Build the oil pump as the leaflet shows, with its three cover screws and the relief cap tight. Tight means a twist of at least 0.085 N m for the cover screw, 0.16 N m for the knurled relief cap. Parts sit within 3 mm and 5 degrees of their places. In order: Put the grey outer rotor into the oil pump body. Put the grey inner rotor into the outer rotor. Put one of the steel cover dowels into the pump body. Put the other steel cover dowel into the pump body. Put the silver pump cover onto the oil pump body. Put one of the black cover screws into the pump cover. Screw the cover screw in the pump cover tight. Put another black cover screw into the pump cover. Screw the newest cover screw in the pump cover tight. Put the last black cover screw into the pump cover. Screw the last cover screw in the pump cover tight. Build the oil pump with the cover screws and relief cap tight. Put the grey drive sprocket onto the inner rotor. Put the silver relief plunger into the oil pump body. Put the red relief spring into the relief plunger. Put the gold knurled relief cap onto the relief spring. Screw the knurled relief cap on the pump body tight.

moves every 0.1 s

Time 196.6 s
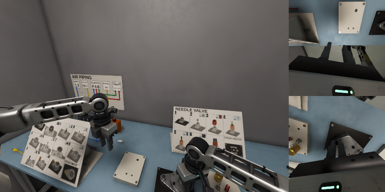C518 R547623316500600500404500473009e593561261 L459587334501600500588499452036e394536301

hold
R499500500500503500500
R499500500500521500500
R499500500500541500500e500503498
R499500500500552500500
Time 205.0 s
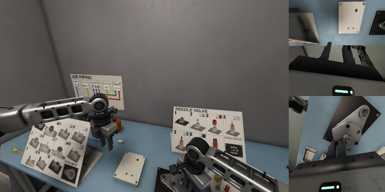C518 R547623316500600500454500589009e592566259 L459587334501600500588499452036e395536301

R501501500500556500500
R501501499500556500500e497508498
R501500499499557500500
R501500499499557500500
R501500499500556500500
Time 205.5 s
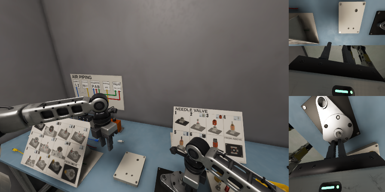C518 R547623316500600500562500579009e590571258 L459587334501600500588499452036e395536301

R500500499500556500500
R500500499499556500500
R500500498499556500500
R500500498500556500500e494510496
R500500498500556500500
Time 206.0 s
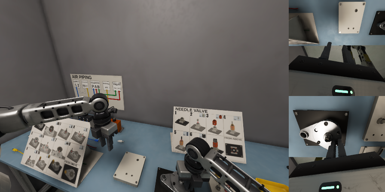C518 R547623316500600501599500487009e586578256 L459587334501600500588499452036e395536301

R500500498499556501500
R500500498499556501500
R499500498499556500500
R499500498500556500500
R499500499500556500500e489511497
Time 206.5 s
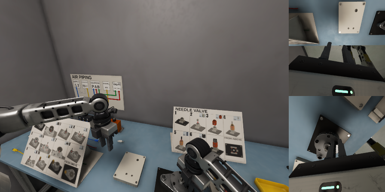C518 R547623316500600501540501408009e580585253 L459588334501600500588499452036e395536301

R499500499499556500500
R499500499500556501500
R499500499500556501500
R499500499500552500500
R499500499500533500500
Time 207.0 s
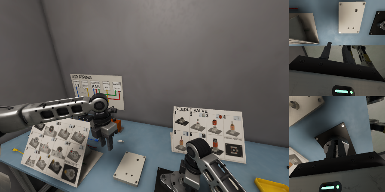C518 R547623316500600500446500416009e572590252 L459587334501600500588499452036e395536301

R499500499500512500500
hold
hold
R499500499499500500514
R499500499499500500504
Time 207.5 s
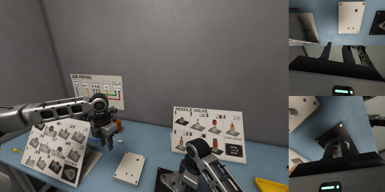C518 R547623316500600500442500419021e571591251 L459587334501600500588499452036e395536301

R500500500500499500500
hold
R500500501500488500500
R499499501500467500500e514491503
R500499500500451500500
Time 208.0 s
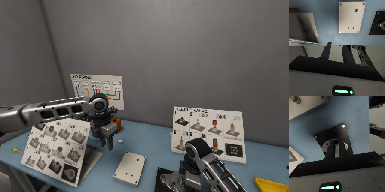C518 R547623316501600500471500404013e573590252 L459587334501600500587499452036e395536301

R501500500500446500500
R500500500500445501500
R500500500500445501500
R500500500500446500500
R500500500500446500500
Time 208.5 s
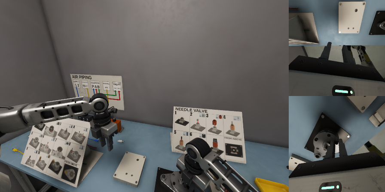C518 R547623316500600500565500424013e581584254 L459587334501600500588499452036e395536301

R500500500500445500500e513486504
R500500500500445500500
R500499500500446500500
R500500500500446500500
R500500500500446500500
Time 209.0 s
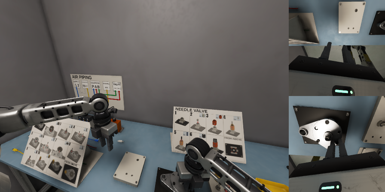C518 R547623316500600501600500504013e587577256 L459587334501600500588499452036e395536301

R500500500500446500500
R500499500500445500500
R500500500500445500500
R500500500500446500500
R500500501500446500500
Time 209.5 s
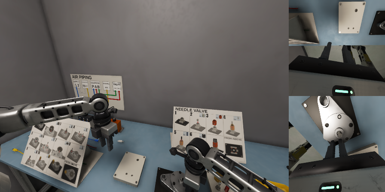C518 R547623316500600500541500591013e590572257 L459587334501600500588499452036e395536301

R500500501500445500500e505486505
R500500500500445500500
R500500500500446500500
R500500500500446500500
R500499500500445500500
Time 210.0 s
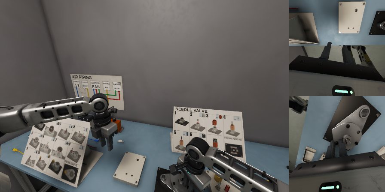C518 R547623316500600500445500583013e592566259 L459587334501600500588499452036e395536301

R501500500500445500500
R500500500500446500500
R500500500500446500500
R500500500500445500500
R500500500500445500500
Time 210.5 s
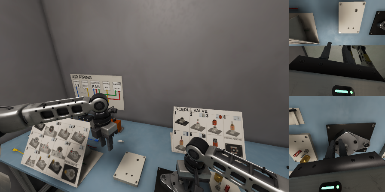C518 R547623316500600500400500508013e593562261 L459587334501600500588499452036e395536301

R500500500500458500500
R500500500500479500500
hold
hold
R500500500500500500487
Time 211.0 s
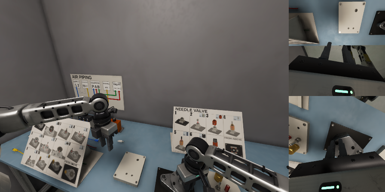C518 R547623316500600500405500470013e593560261 L459587334501600500587499452036e395536301

hold
hold
hold
R500500500500504500500
R500500500500523500500e501500499
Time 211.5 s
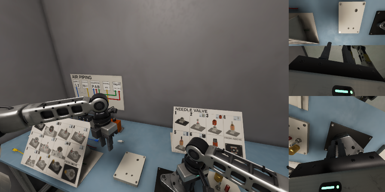C518 R547623316500600500403500475009e593561261 L459587334501600500588499452036e395536301

R500500500500544500500
R500500500500554500500
R500500500500556500500
R500500500500556500500
R500500500500556500500
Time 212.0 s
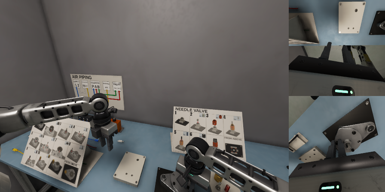C518 R547623316500600500426500567009e592564260 L459587334501600500588499452036e395536301

R500500500500556500500e499506498
R500500500500556500500
R500500499500555500500
R501500499500555500500
R501499499500556500500
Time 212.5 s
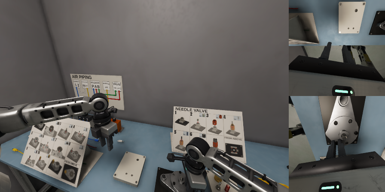C518 R547623316499600500519500598009e591568258 L459587334501600500588499452036e395536301

R501499499500556500500
R501499499499556500500
R500499499499556500500
R500499499499556500500
R500499499500556500500e495509497
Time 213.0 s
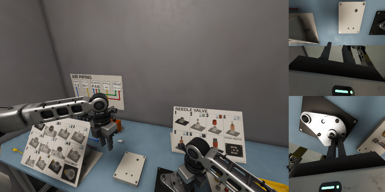C518 R547623316500600500594500534009e588575257 L459587334501600500588499452036e395536301

R500499498500556500500
R500499498499556500500
R500499498499556500500
R500499498500556500500
R500499498500555500500
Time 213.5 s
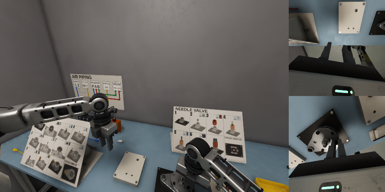C518 R547623316500600501577500437009e584581255 L459587334501600500587499452036e395536301

R499499499499555501500e489510497
R499499499499556501500
R499499499500556500500
R499499499500556500500
R499499499500552500500
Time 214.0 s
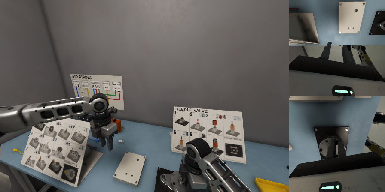C518 R547623316500600500486500401009e577587253 L459587334500600500587499452036e395536301

R499499499500533500500
hold
R499499499500502500500
hold
hold
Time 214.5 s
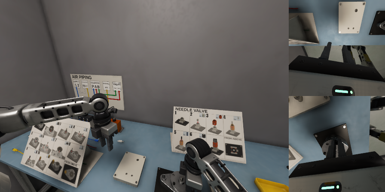C518 R547623316500600500466500406009e574589252 L459587334501600500588499452036e394536301

R499499499500499500514
R499499499500499500505
hold
hold
R500500501500496500500
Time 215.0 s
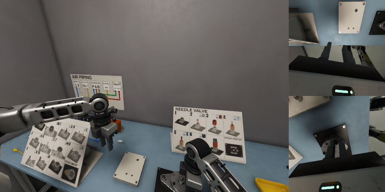C518 R547623316500600500467500406014e574589252 L459587334501600500588499452036e395536301

R500500500500477500500e510493503
R500500500500456500500
R500500500500445500500
R500500500500444501500
R500500500500444500500
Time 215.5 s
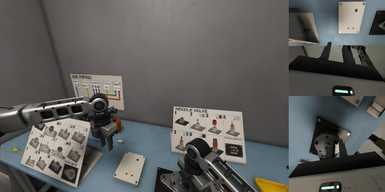C518 R547623316500600500539500408014e580585253 L459587334501600500588499452036e395536301

R500499500500444500500
R500499500500443500500
R500500500500443500500e512485505
R500500500500444500500
R501500500500444500500
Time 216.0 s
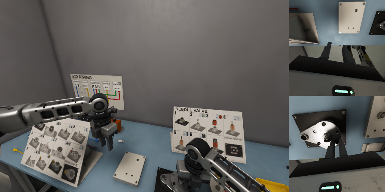C518 R547623316500600501600500498014e587577256 L459587334501600500588499452036e395536301

R500500500500444500500
R500500500500444500500
R500500500500444500500
R500500500500444500500
R500500500500444500500
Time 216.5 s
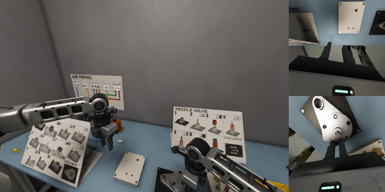C518 R547623316499600500561500579014e590572257 L459587334501600500588499452036e395536301

R500500500500443500500
R500500500500443500500e505486505
R500500500500444500500
R501499501500444500500
R500500500500444500500
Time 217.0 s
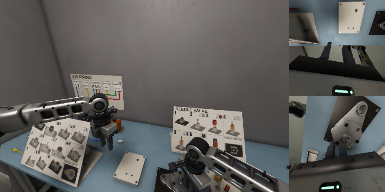C518 R547623316500600500453500589014e592566259 L459587334501600500588499452036e395536301

R500500500500444500500
R500500500500443500500
R500500500501443500500
R500500500500444500500
R500500500500444500500
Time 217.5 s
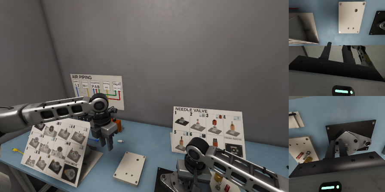C518 R547623316500600500400500505014e593562260 L459587334501600500588499452036e395536301

R499500500500447500500
R500500500500467500500
R500499500500488500500
hold
R500500500
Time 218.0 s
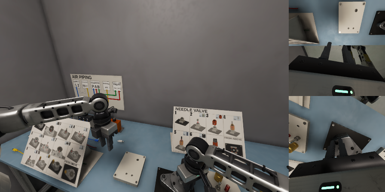C518 R547623316500600500406500465014e593560261 L459587334501600500588499452036e395536301

R500500500500500500487
hold
hold
hold
R499500500500504501500
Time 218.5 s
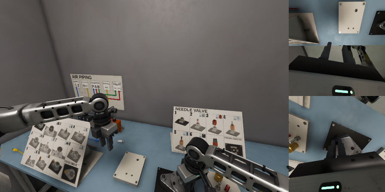C518 R547623316500600500406500466009e593560261 L459587334501600500588499452036e395536301

R499500500500523501500e500500500
R500500500500543500500
R500500500500553500500
R500500500500556500500
R500500500500556500500
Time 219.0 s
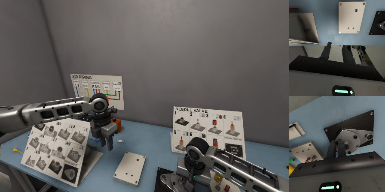C518 R547623316500600500411500546009e593562260 L459587334501600500588499452036e395536301

R500500500500556500500
R500500500500556500500
R500500500500556500500e498506498
R501500500500556500500
R501500500500556500500
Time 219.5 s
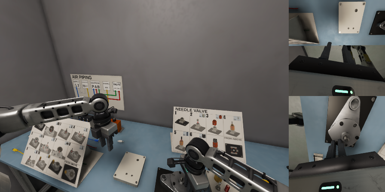C518 R547623316500600500494500600009e592567259 L459588334501600500588499452036e395536301

R501500499500556500500
R501500499500556500500
R501500499499556500500
R501500499499556500500
R501500499499556500500e496508498
